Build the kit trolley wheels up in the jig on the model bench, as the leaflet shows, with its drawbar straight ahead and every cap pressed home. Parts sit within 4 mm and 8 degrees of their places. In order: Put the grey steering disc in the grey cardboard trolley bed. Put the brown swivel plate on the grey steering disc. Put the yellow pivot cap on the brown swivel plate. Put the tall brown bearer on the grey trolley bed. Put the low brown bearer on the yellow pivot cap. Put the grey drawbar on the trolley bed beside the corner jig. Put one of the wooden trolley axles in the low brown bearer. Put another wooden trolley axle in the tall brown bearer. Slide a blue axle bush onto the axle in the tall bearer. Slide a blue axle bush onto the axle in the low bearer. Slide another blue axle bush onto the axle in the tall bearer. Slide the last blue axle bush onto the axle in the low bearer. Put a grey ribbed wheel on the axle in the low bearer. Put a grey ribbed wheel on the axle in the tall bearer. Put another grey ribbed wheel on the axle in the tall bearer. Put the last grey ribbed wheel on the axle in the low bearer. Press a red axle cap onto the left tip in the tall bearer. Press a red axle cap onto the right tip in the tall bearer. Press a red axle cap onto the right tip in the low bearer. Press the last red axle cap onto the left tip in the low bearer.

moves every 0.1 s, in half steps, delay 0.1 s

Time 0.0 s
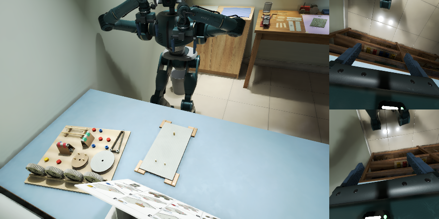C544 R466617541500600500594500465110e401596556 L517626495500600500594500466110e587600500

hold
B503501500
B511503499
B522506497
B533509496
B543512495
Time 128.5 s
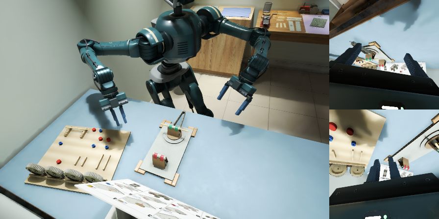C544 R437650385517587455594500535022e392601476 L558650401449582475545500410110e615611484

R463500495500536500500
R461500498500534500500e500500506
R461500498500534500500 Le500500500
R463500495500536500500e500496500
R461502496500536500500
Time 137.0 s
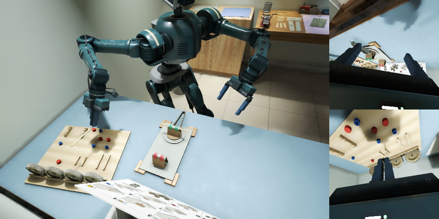C544 R409647382473584452588500452005e393597477 L558650401449582475545500410110e615612484

R523500486499466498500
R525500486500466500500
R524500484500466500500
R524504484500466500500
R525506486500468500500
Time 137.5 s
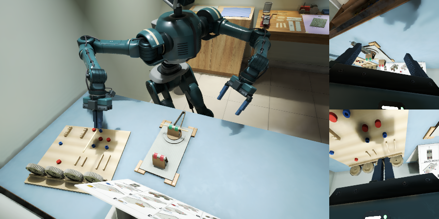C544 R416647378490584446598500481005e393598477 L558650401449582475545500410110e615612484

R525506488500466500500e498512494
R524506488500466500500
R522508489500466500500
R523508486500466500500
R524508488500466500500
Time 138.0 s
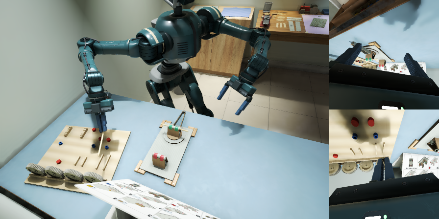C544 R422649375507584445599500512005e392600475 L558650401449582475545500410110e615611484

R524508488500466500500
R524508488500466500500e499516484
R524508488500466500500
R524508488500466500500
R522506489500466500500
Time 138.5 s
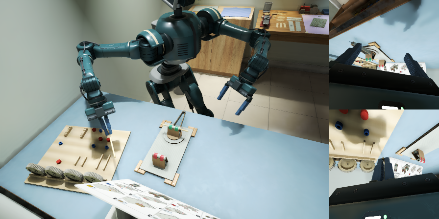C544 R428651372523584450591500542005e392603471 L558650401449582475545500411110e615612484

R522508491500466500500
R522508491500466500500
R524508490500466500500
R524508490500466500500
R522508491500466500500
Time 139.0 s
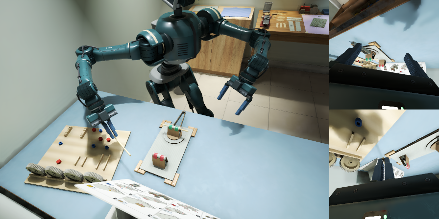C544 R434653369537584460573500568005e392606463 L558650401449582475545500410110e615612484

R522510491500466500500
R525518492500466500500
R525526492500468500500
R523530493500472500500
R522528495498476501500
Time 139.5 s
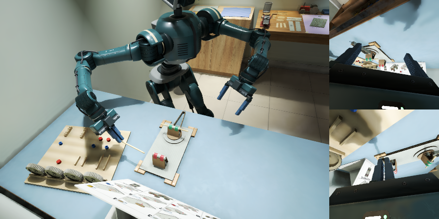C544 R441659367548584473550500587005e394608454 L558650401449582475545500410110e615612484

R516524497498482501500
R510516499500488500500
R506508498
R502502499500498500500
hold
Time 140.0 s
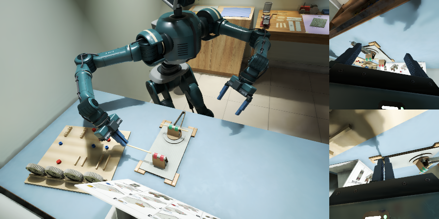C544 R443662366550583477541500591005e395608451 L558650401449582475545500410110e615612484

hold
R500500500
R502500499
R503500497
R505498496
R504498494
R506500494
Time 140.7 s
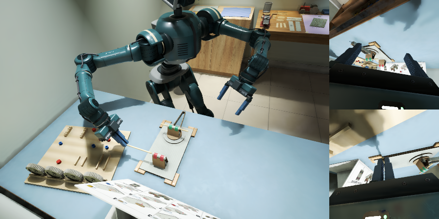C544 R444662366550583477541500591005e395608450 L558650401449582475545500410110e615612484

R509500495
R511500494
R511500494
R509500495
R510500497
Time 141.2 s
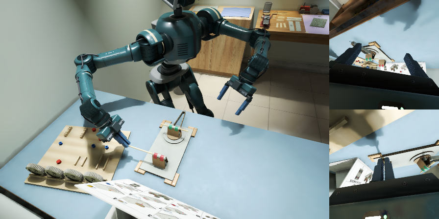C544 R446662364550583477541500591005e395608448 L558650401449582475545500410110e615612484

R511500496
R511500494
R511500494
R511500494
R510500497
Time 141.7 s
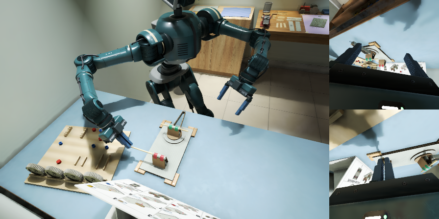C544 R449662363550583477541500591005e396608446 L558650401449582475545500410110e615612484

R510500497
R510500497
R511500494
R511500494
R509500495
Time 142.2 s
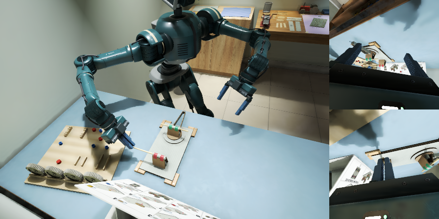C544 R452662362550583477541500591005e397608444 L558650401449582475545500410110e615612484

R509500495
R510500497
R510500497
R511500496
R511500494
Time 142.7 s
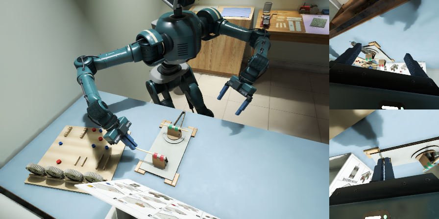C544 R454662361550583477541500591005e397608442 L558650401449582475545500410110e615612484

R511500494
R509500495
R509500495
R511500494
R511500496
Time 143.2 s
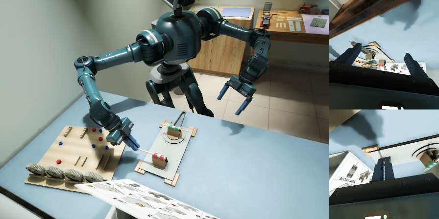C544 R457662360550583477541500591005e398607440 L558650401449582475545500410110e615612484

R511500496
R509500495
R509500495
R511500494
R511500494
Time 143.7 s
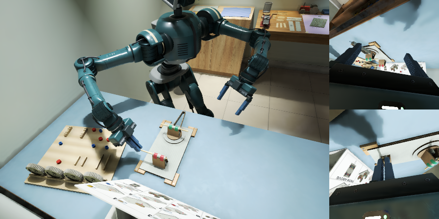C544 R460662358550583477541500591005e399607438 L558650401449582475545500410110e615612484

R511500494
R510500497
R510500497
R509500495
R511500494
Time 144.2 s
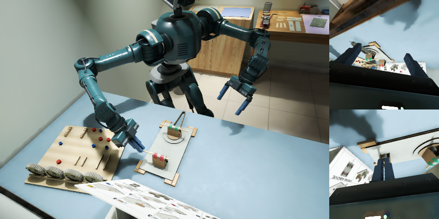C544 R462662357550583477541500591005e400607436 L558650401449582475545500410110e615612484

R511500494
R511498494
R509498495
R510500497
R510500497
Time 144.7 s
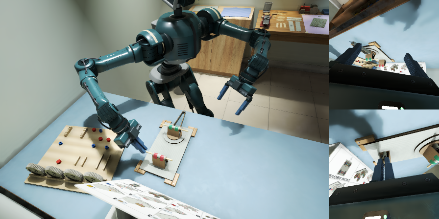C544 R465662356550584477541500591005e401607434 L558650401449582475545500410110e615612484

R510500497
R505500496
R503500497
hold
hold
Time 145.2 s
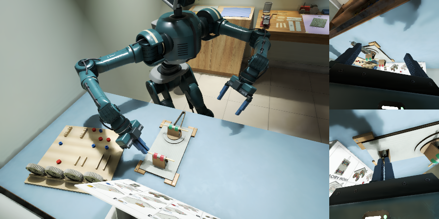C544 R467662355550583477541500591005e402607433 L558650401449582475545500410110e615612484

hold
R500500500502500499517
hold
R500500500500500500500
hold
hold
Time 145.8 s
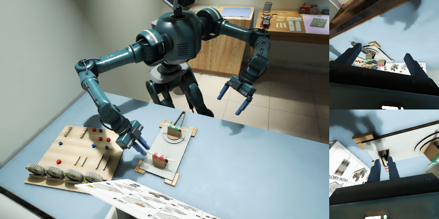C544 R467662355550584478541500591022e402607432 L558650401449582475545500410110e615612484

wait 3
R487490504
R470478512501500502500
R449472518502500506500
R432472524504498511505e484508535
R416480527509496520500
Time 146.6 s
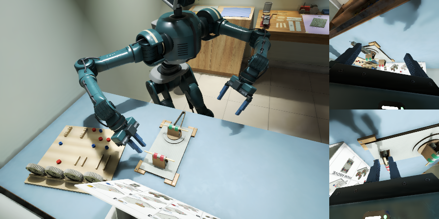C544 R459658358548585478541500591022e399607438 L558650401449582475545500410110e615612484

R404488529511494528504
R398492531515494533500
R398494531515494535506
R397492531514494536500
R396490529514494536500e495496512
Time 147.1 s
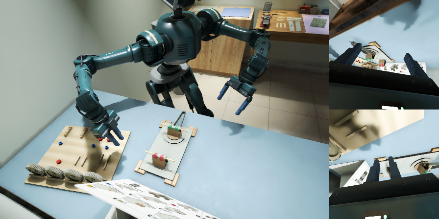C544 R434654366525596490536501593028e397606443 L558650401449582475545500410110e615612484

R396490529513494534500
R398494529513494534500
R401500526514496536500
R408508521512496536505
R412514520512496536500
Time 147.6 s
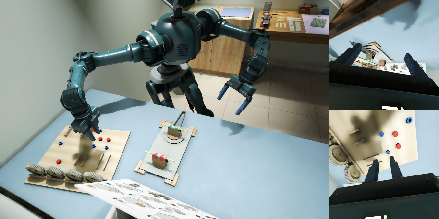C544 R407653373494600502532500595030e396603446 L558650401449582475545500410110e615613484

R412514520512496536497
R414512519509494535500e499494504
R417512516509494535500 Le500494500
R415512517509496535500e499492503
R415510517509496535500
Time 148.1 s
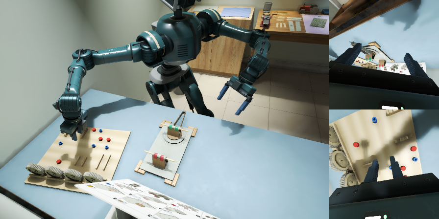C544 R384656378463592510527501596030e396599447 L558649401449582475545500410110e615611484

R416514519509496535500
R416512519510496537500
R419516517511496534500
R427522515510496530500
R447538511504498520500
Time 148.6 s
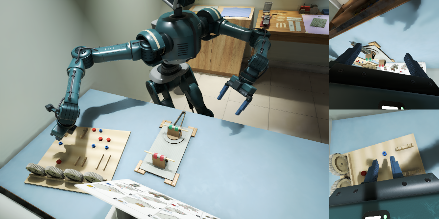C544 R362660382436575516524500597030e397598446 L558650401449582475545500410110e615612484

R469550508501498510500
R485546505
R492534502
R498520501
hold
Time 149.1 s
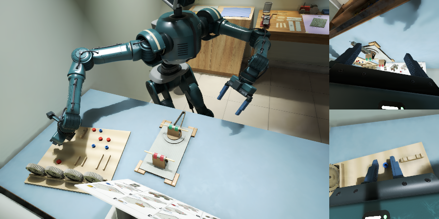C544 R355671384431570516522500597030e398599443 L558650401449582475545500410110e615612484

hold
hold
R500502500500500500497
R500506500
R500510500
R502512499499500498497
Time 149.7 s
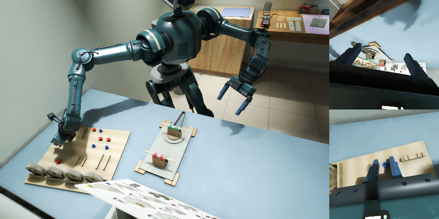C544 R355672384431570516522500597027e398599442 L558650401449582475545500410110e615612484

R502512499
R500512500
R501510502
hold
hold
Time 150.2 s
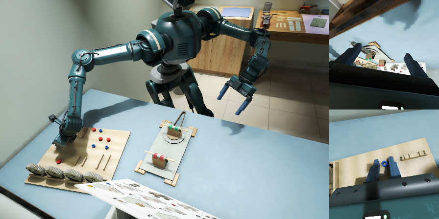C544 R356675384431571516523500597024e398599441 L558650401449582475545500410110e615612484

hold
R499500498500500500492
Re499508503
R500500500500500500492
R501500502500500500493
hold
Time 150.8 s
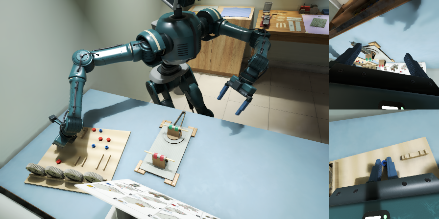C544 R356675384431571516523500597014e398600442 L558650401449582475545500410110e615612484

hold
R500500500500500500494
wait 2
R501484497
R506466498499500498500
R516456497498502494500
R529456493498502486500
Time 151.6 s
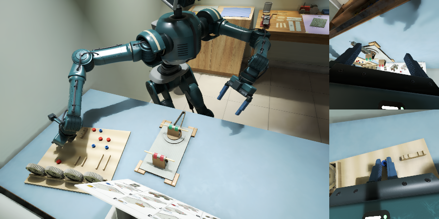C544 R357670384432572515523500597014e397599444 L558650401449582475545500410110e615612484

R551468488495502477500
R567478487492504469500
R575484486491504467500
R575486484491504465500
R575486484489506466500
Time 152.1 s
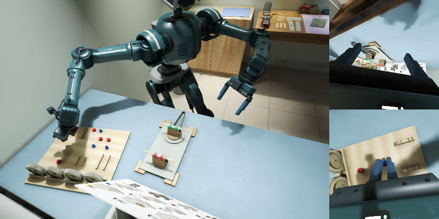C544 R372663381451587512525500597014e396599448 L558650401449582475545500410110e615612484

R575484486489506466500e496516508
R577482486491504465500
R576482482491504465500
R578484481491504465500
R576484482491504465500
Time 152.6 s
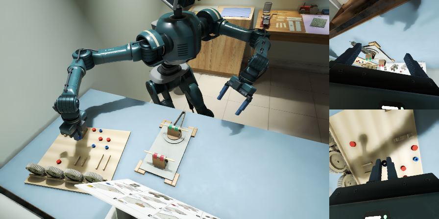C544 R392658376481598505530501595014e395602449 L558650401449582475545500410110e615612484

R576488482488504464500
R577494479489504466500
R579500479489506466500
R581502478487504466500
R581504478485504465500e499522503
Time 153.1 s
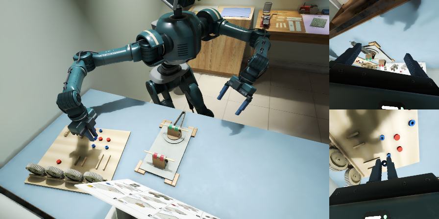C544 R413657371513599495534500594014e395605448 L558650401449582475545500410110e615612484

R579504479487504466500
R579504477487506466500
R581504476487504466500
R579504479487504466500
R579502477485504467500
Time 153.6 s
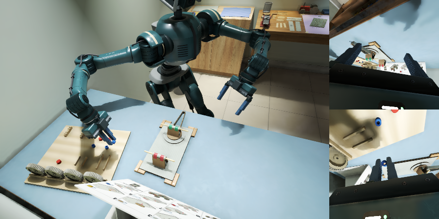C544 R435658365541589483537500593014e395610448 L558650401449582475545500411110e615613484

R579502477485506465500
R577502477487504466500
R569506478490504474500
R559510481492502482500
R544512486
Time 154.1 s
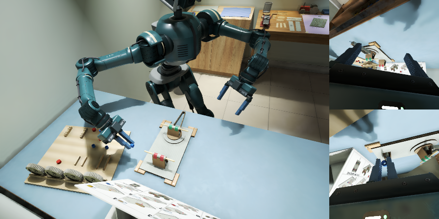C544 R454659359563573472541500591014e396613446 L558650401449582475545500410110e615613484

R530514490
R515510495
hold
hold
hold
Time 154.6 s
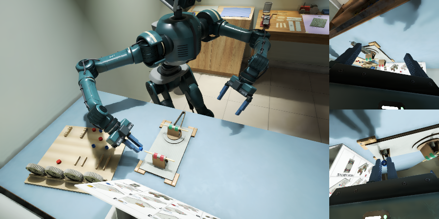C544 R460661358564571471541500591014e397612443 L558650401449582475545500410110e615613484

hold
R502502499499500498500
R504506499
R504508499
R506510500
R506510500500502500500
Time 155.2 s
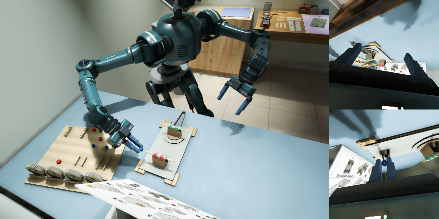C544 R460662358565570471541500591014e397613443 L558650401449582475545500410110e615613484

R506510500
R503508501
hold
R500500500
hold
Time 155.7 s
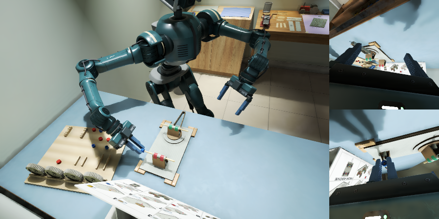C544 R461664358565570470542499591014e397613443 L558650401449582475545500410110e615613484

hold
R502500499
R504500499
R507500496
R509500495
R511500494
R511500496
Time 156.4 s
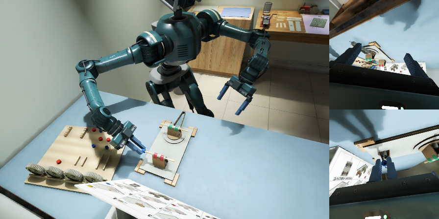C544 R463664357565570470542500591014e398612441 L558650401449582475545500410110e615613484

R511500494
R511500494498500501500
R511500494
R511500496
R511500496
